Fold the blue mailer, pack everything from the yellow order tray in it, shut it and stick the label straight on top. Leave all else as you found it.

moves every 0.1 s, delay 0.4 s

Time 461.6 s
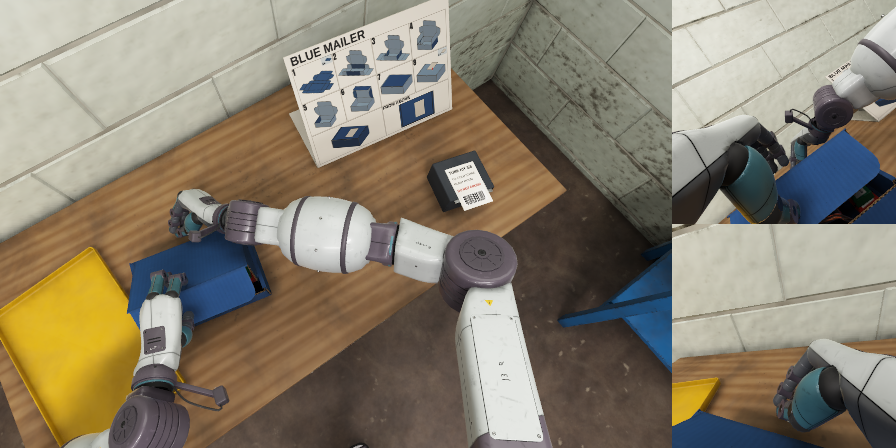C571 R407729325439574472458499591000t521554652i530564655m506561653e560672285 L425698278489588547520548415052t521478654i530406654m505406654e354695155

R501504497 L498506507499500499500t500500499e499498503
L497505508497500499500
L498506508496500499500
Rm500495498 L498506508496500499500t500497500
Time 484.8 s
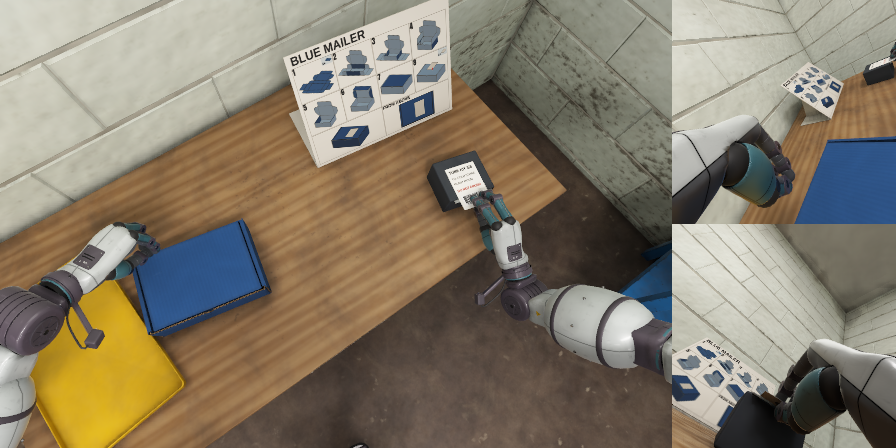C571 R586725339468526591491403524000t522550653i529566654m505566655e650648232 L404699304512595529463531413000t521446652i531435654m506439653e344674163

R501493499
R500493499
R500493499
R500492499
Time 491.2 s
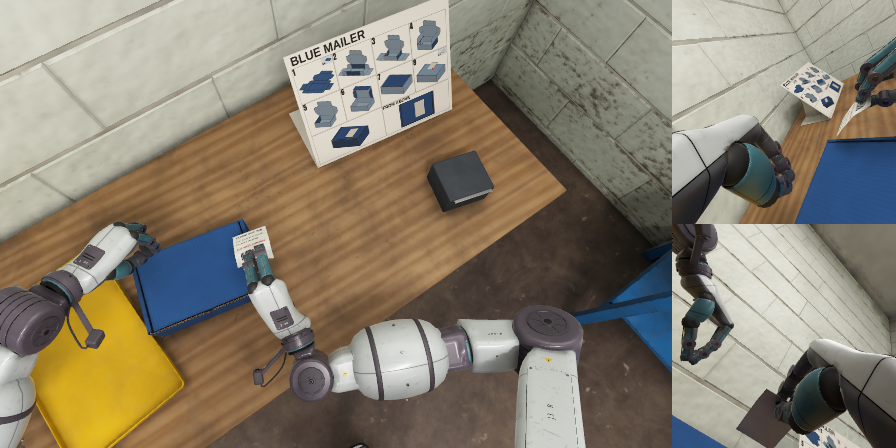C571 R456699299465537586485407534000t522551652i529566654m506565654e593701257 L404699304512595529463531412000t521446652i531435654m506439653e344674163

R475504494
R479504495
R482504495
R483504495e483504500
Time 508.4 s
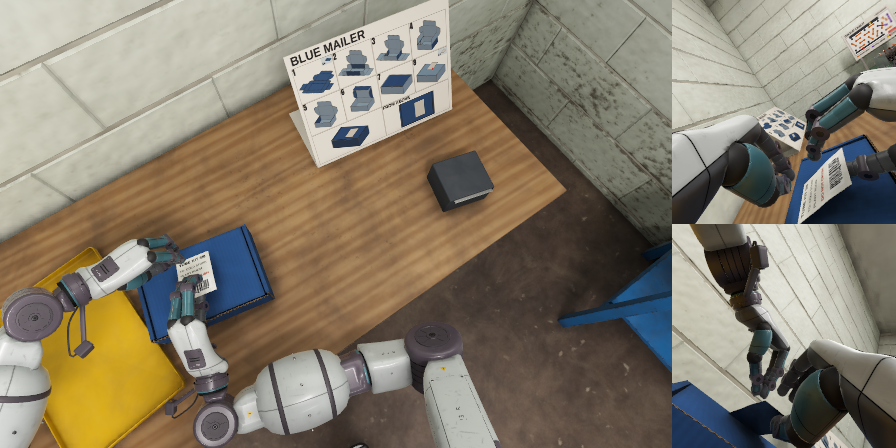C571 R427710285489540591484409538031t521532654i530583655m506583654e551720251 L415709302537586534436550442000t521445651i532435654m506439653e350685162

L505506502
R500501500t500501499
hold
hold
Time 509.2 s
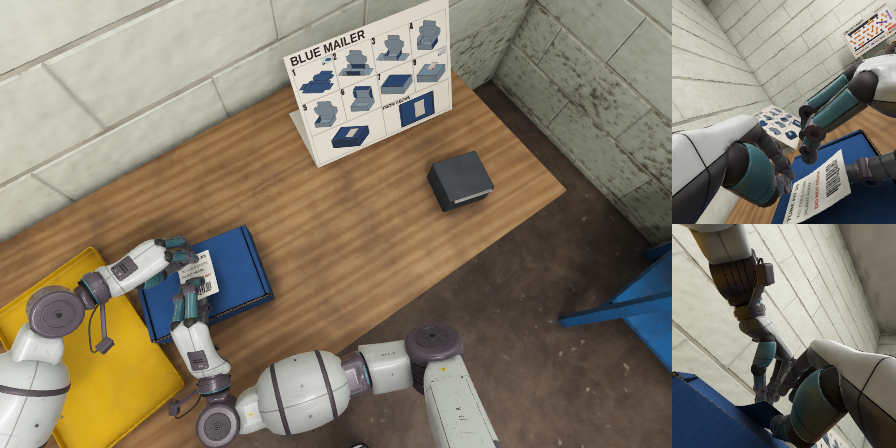C571 R427713284489540591484409538030t522533653i530583655m506583654e551720251 L419714303537586534436550442000t521445651i532435654m506439653e352688164

Rt500499500 L503504499487505510500
Rt500499501 L502503499487505510500
L503503499489504509500
L502503499493503506500
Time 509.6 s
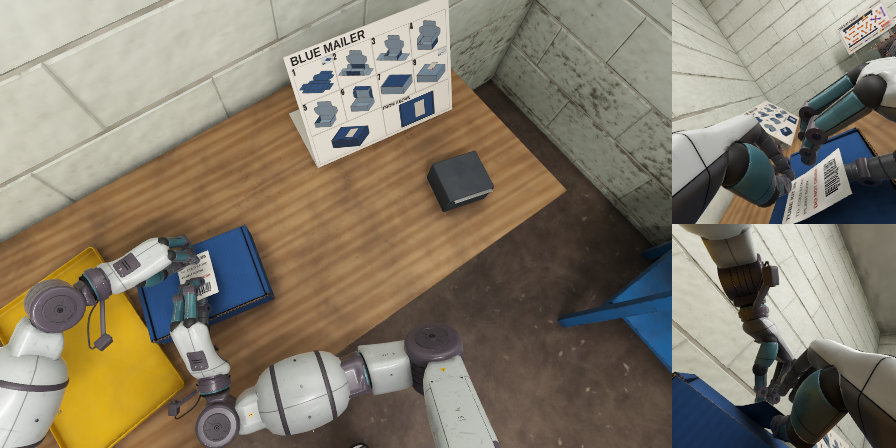C571 R427713284489540591484409538030t521533653i530583655m506583654e551720251 L420714303533591527431542441000t521445651i532435654m506439653e351684168

R500500501 L500505499
L499505499
Rt501501500 L500504500
L500504500
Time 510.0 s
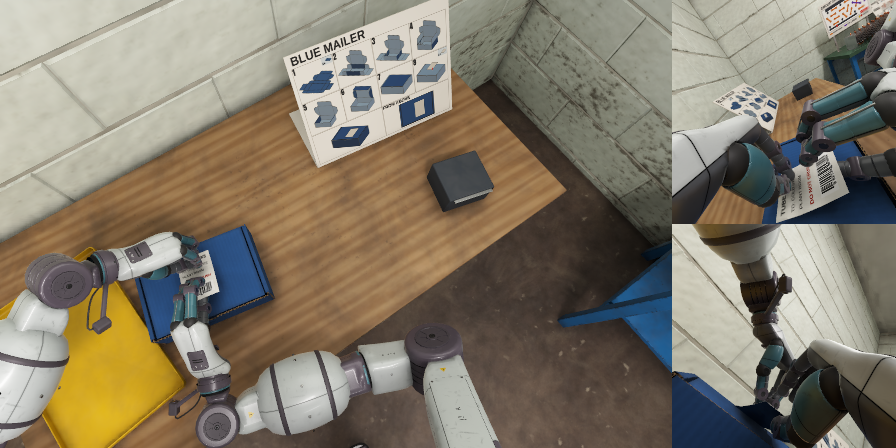C571 R427713284489540591484409538031t521532654i530583655m506583654e551720251 L421717302519598507422520440000t521445651i532435654m506439653e351675180

L501504500
R500500501t501500499 L501504500
L501505501
Rt500500499
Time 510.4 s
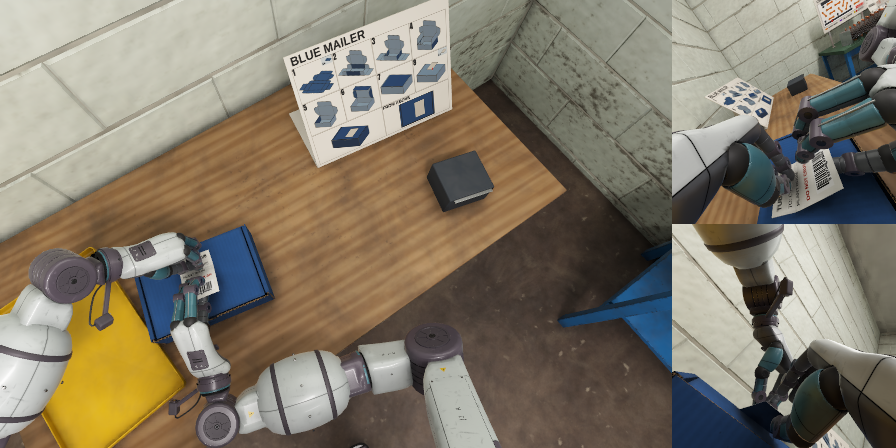C571 R427713284489540591484409538030t521532654i530583655m506583654e551720251 L420719301518598506421518441000t521445651i532435654m506439653e352676180

hold
Rt500501500
hold
hold
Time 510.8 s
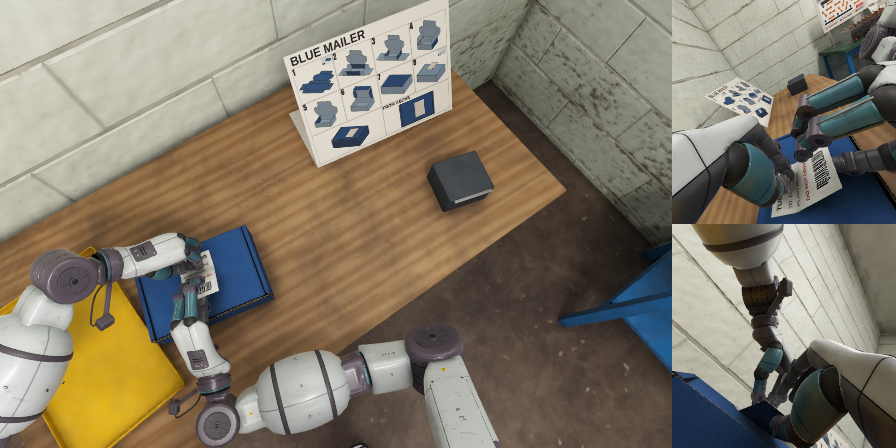C571 R427713285489540591484409538031t522532653i530583655m506583654e551720251 L420719301518598506421518441000t521445651i532435654m506439653e352676180

Rt500501500 L501505500
L501506500
L501503500
L501499500
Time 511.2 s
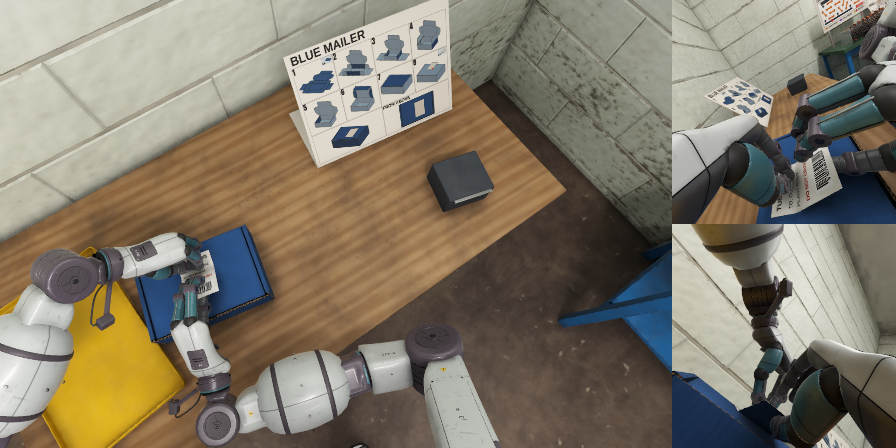C571 R427713285489540591484409538030t522532653i530583655m506583654e551720251 L420719301518598506421518441000t521445651i532435654m506439653e352676180

L500495500
L498491499501500499500
Rt499501500 L491489497503500497500
R500500500499500500500 L485488494504500495500
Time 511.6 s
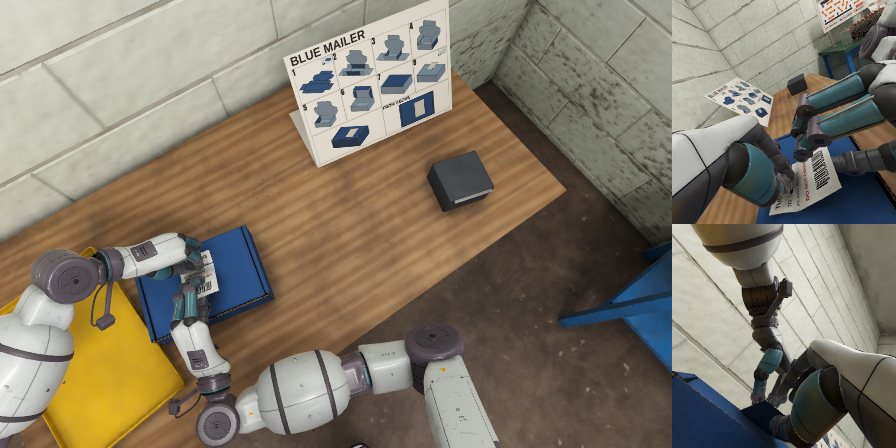C571 R427713285489540591484409538030t522533653i530583655m506583654e551720251 L420719301518598506421518441000t521445651i532435654m506439653e352676180

R499500501495500498500 L481488493505500494500e492500481
R498499502491500496500 L481488494505500493500
R498499503489500495500t500499500 L479490495505499494500
R499500503488500495500e496499502 L478493494506498495500
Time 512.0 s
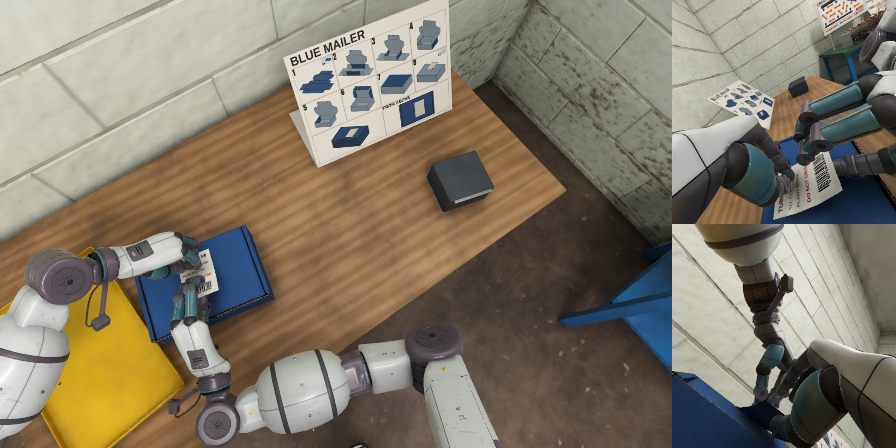C571 R427713285489540591484409538030t522533653i530583655m506583654e551720251 L419716301520598507422520441000t521445651i532435654m506439653e351676178

R499500503488500495500 L475493492507497495500
R499498503488500495500 L474493491507496495500
R498499503488500495500 L474493491507496495500
R498499504488500495500e492497503 L476494492507496495500e496503476
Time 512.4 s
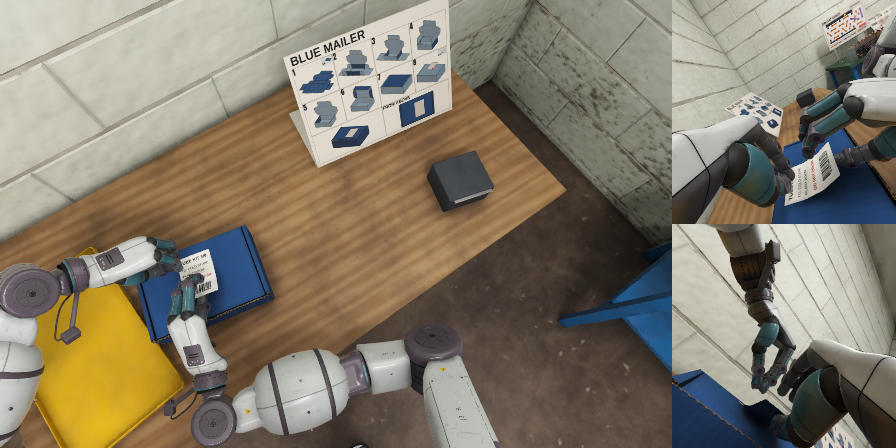C571 R427713285491551586480415548029t521534653i530583655m506583654e550720251 L411711299528595515424532443000t521445651i532435654m506439653e348677170

R499500504488500495500 L485497495
R499500504489500495500 L495500499502499499500
R499501504489500495500t501500501 L500501501
R498501504489500495500
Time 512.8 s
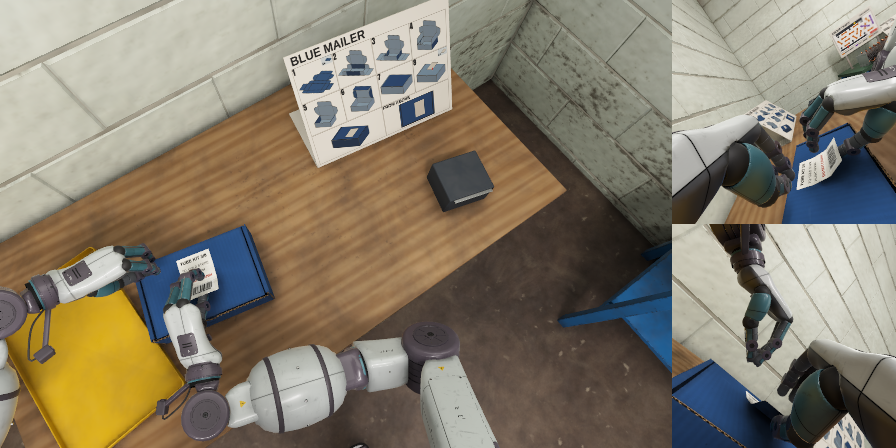C571 R426714287496568574473428564030t521533653i530583655m506583654e547719252 L399707295535590528431544443000t521445651i532435654m506439653e345679156

R499500502493500497500
R500500500e498498503
hold
R500500500t500500499
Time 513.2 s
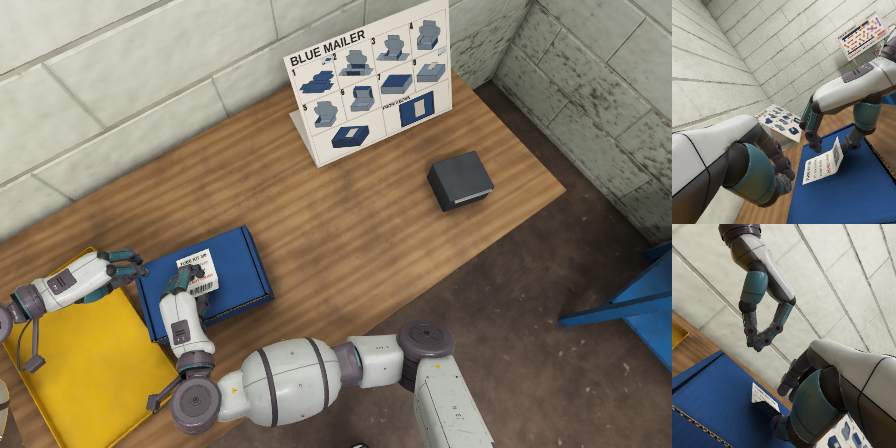C571 R426714288501578563469441574030t522533653i530583655m506583654e544719252 L396706295536588531433547443000t521445651i532435654m506439653e345680155

hold
hold
hold
hold
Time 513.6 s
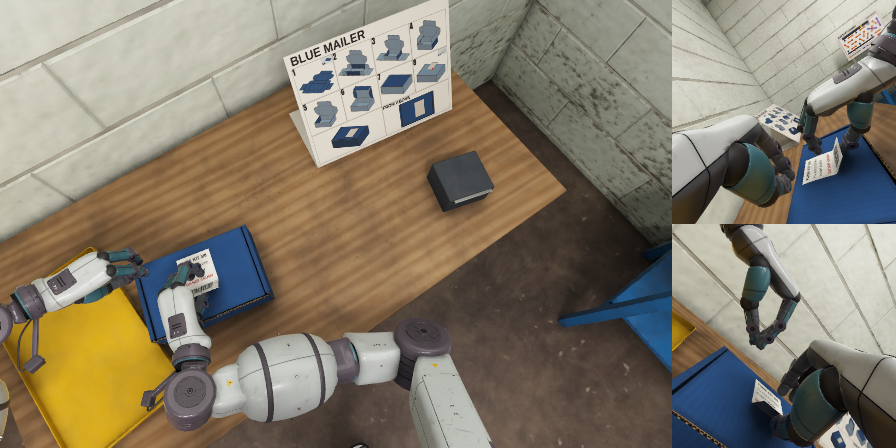C571 R426715288503582558467446578030t522533654i530583655m506583654e543718253 L396706295536588531433547443000t521445651i532435654m506439653e345680155

R499500501496500499500
R499501502493500497500
R499500502493500497500
R499501501493500497500
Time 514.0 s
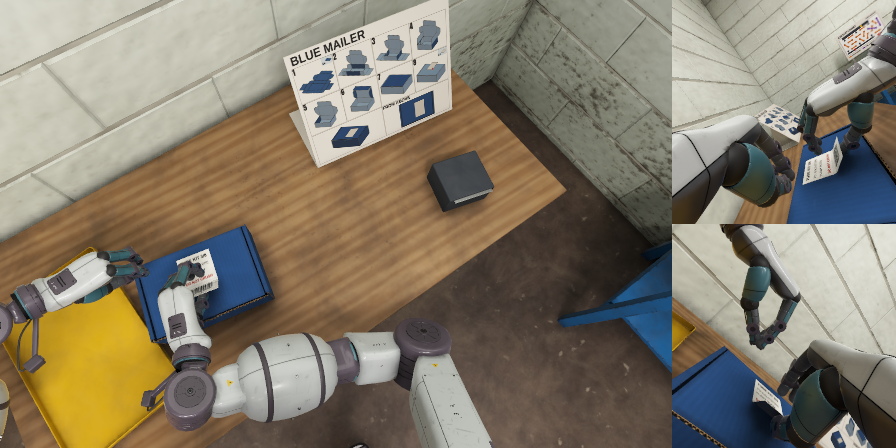C571 R426715288503582558467446578030t521533653i530583655m506583654e543718253 L396706295536588531433547443000t521445651i532435654m506439653e345680155

hold
hold
R500500500
hold
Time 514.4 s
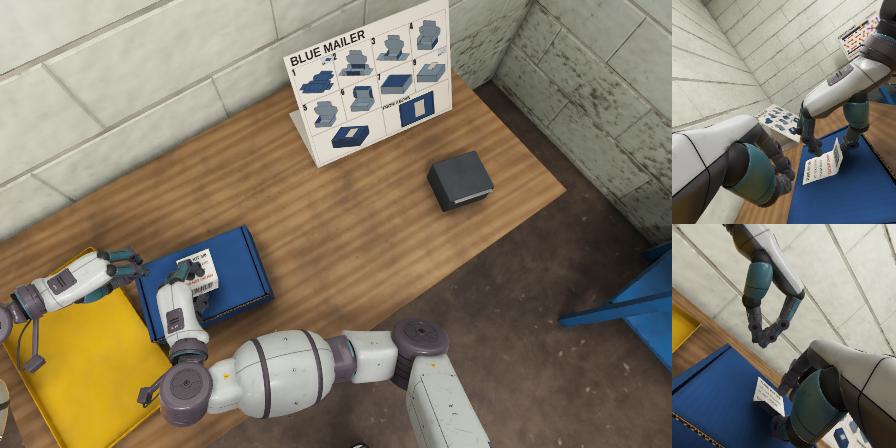C571 R426715288506586551465453581030t521533653i530583655m506583654e541718253 L396706295536588531433547443000t521445651i532435654m506439653e345680155

R500500500499500499500
R499500501496500498500
R499501501492501497500
R499501502490501496500e490496503
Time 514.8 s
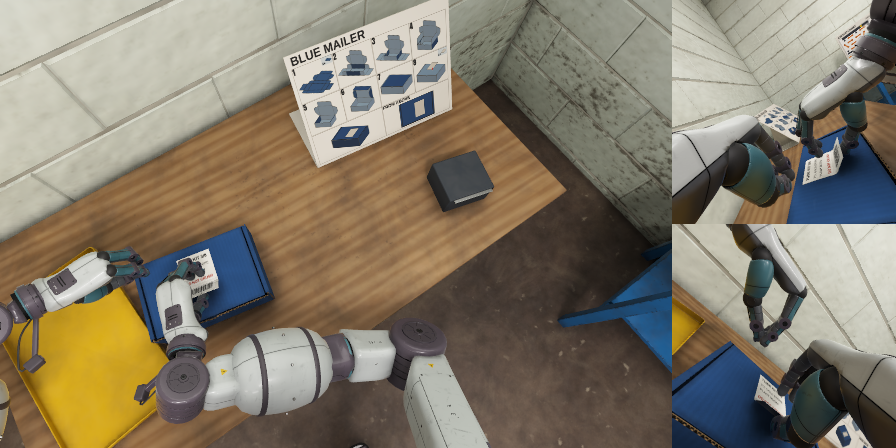C571 R426715288507587548465457583030t521533653i530583655m506583654e539718253 L397706295536588531433547443000t521445651i532435654m506439653e345680155

R499501502490500495500
R499501502490500496500
R499503501490500496500
R499502502490500496500
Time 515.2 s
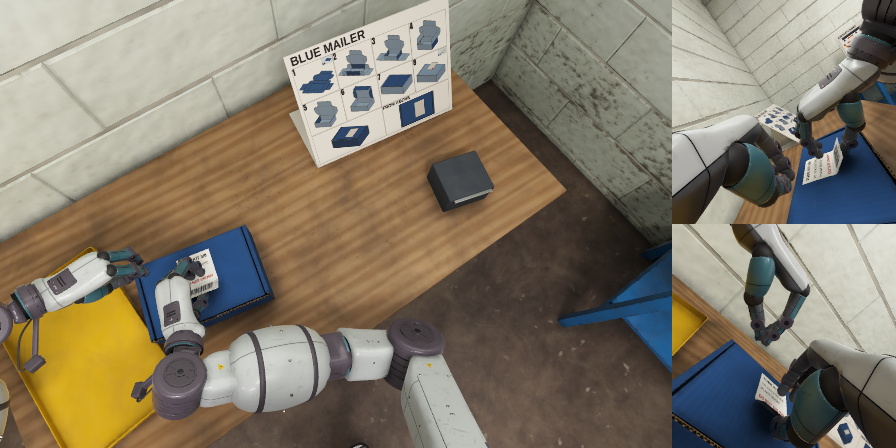C571 R426716288509590543464463586030t521533653i530583655m506583654e537718253 L397706295536588531433547443000t521445651i532435654m506439653e345680155

R499501502490500496500
R499502502491500496500
R499502502491500496500t501500501
R499502502490500495500
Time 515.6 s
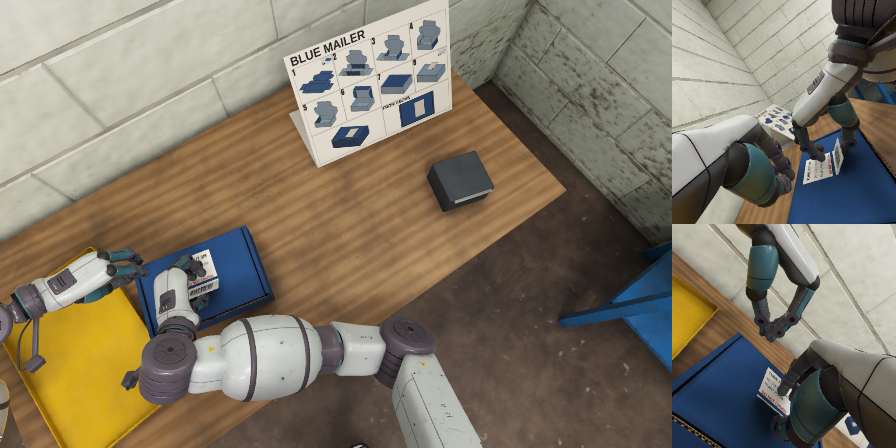C571 R426717288515595529462479590030t521533653i530583655m506583654e533716254 L397706295536588531433547443000t521445651i532435654m506439653e345680155

R499502502491500496500
R499503502493500497500
R500503501496500498500t501502499 L500500500
R500504500497500499500t500503499
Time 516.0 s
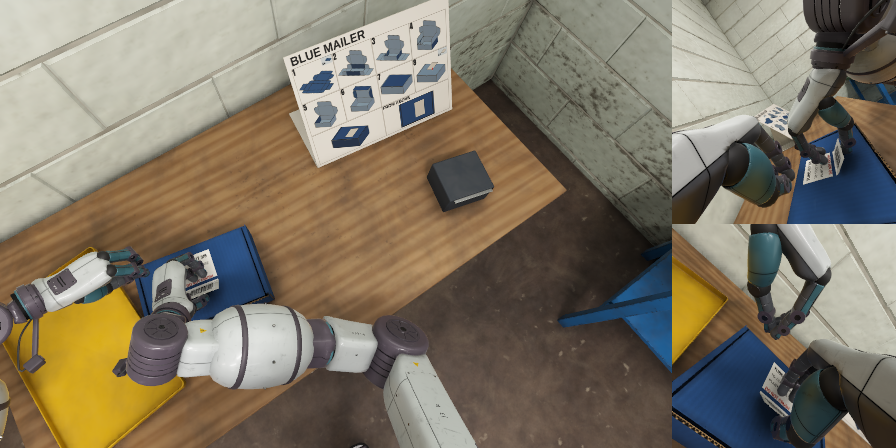C571 R426718288521597515461494592031t521532653i530583655m506583654e528715254 L397706295536588531433547443000t521445651i532435654m506439653e345680155

R500505500498500499500
hold
R500505499499500499500
hold
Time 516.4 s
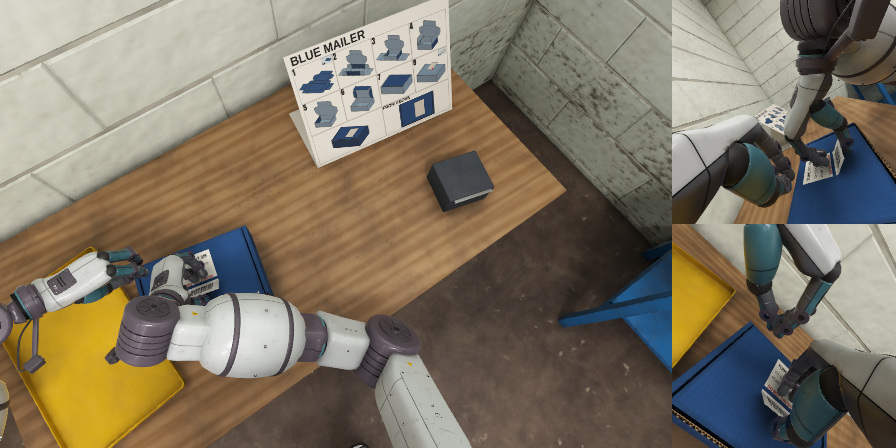C571 R425718289526597505461506592031t521531654i530583655m506583654e524714254 L397706295536588531433547443000t521445651i532435654m506439653e345680155

Rt501501500
Rt501499500i501502500m500501500
R501505499i501503500m500502500
R501505498m500501500
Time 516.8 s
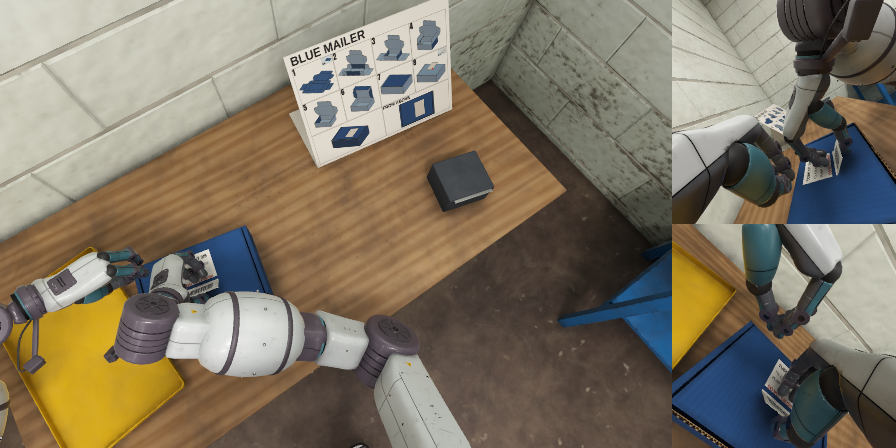C571 R425718289526597503461507592030t521533653i529583655m506583654e524714254 L397706294536588531433547443000t521445651i532435654m506439653e345680155

R501504497t501496500i501505500m500503500
R501504496t501496500i501504500m500501500
Rt501493500i501507500m500504500
R501504497t500498500i501504501m500501500
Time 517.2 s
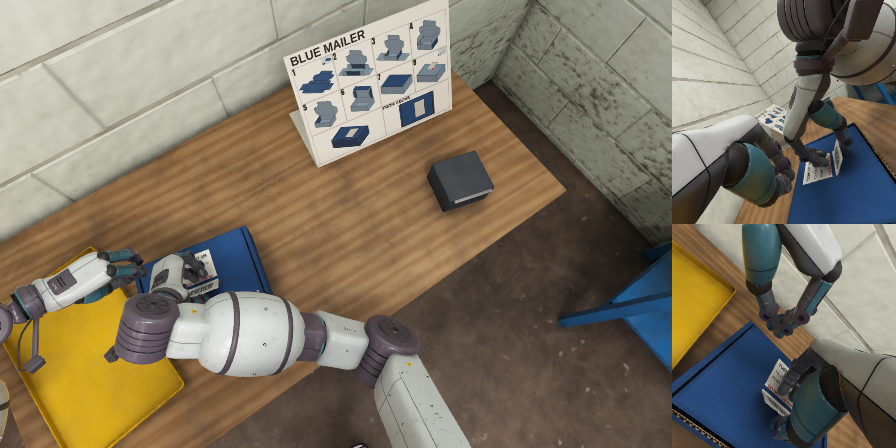C571 R425718289526597503461507592031t521533653i530584654m506585654e524714254 L397706294536588531433547443000t521445651i532435654m506439653e345680155

R501503497t499496500i501507501m500505500e502499501
R500503497t499498500m500502500
R500504498t499495500i501508500m500505500
R500504498
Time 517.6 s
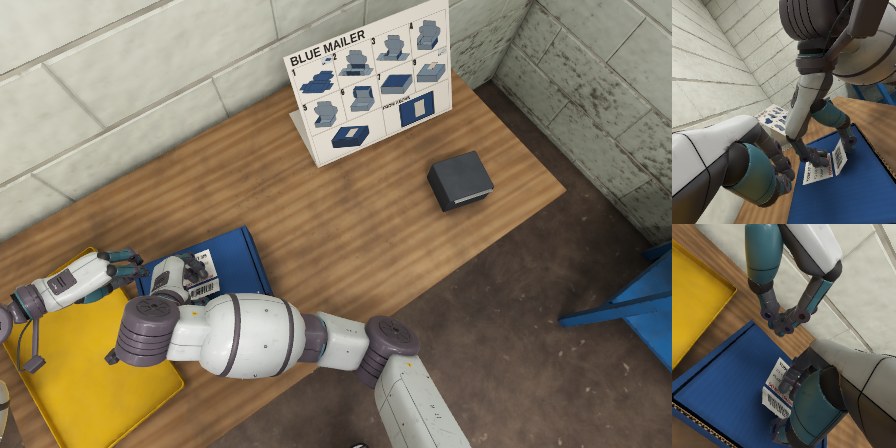C571 R426718288526596503462507592039t522528653i530588654m506587654e524714254 L397706294536588531433547443000t521445651i532435654m506439653e345680155

R500504498i501507501
Rt500499500i501507501
hold
hold
